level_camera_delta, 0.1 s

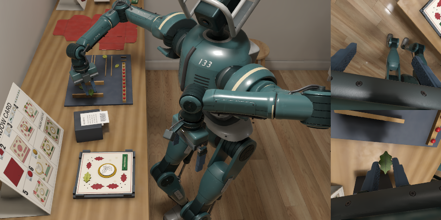R -296 977 1261, 18 98 3, 88 -18 44, 26. L 95 774 711, 0 100 0, -54 0 84, 110. Base. Camera 1084, 3 65 76, 100 -4 0

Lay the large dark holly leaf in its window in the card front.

R515499424494474503475 L500501500500500500500 B500500500
